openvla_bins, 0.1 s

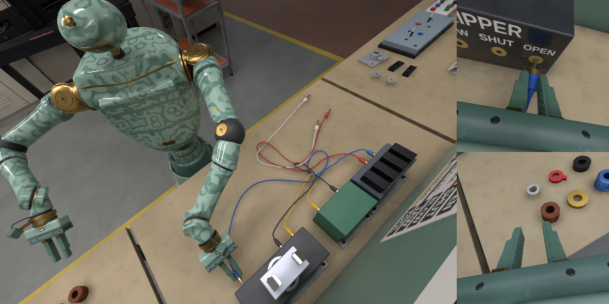R -547 341 668, 35 93 9, -94 35 -4, 28. L 23 384 639, 58 81 13, -77 59 -23, 14. Base. Camera 1596, -17 -54 -82

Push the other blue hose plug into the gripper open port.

128 128 128 128 128 128 64 130 130 126 128 128 128 1 128 128 128
